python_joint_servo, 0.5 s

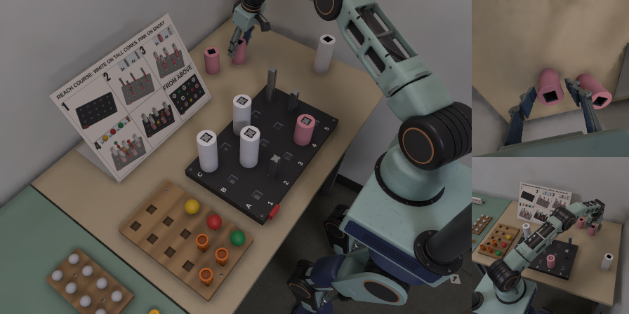R joints 27 70 4 47 3 51 -29, 708 -294 66, 24 0 -97, -1 100 0, 72. Torso joints 400. Camera 84 574 929, 33 -46 -82, -80 -59 0
arm.servo_j([0.478, 1.223, 0.073, 0.817, 0.053, 0.883, -0.502])
arm.gripper.move(0.072)
torso.move(0.400)

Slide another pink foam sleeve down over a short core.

arm.servo_j([0.479, 1.226, 0.074, 0.817, 0.054, 0.878, -0.503])
arm.gripper.move(0.032)
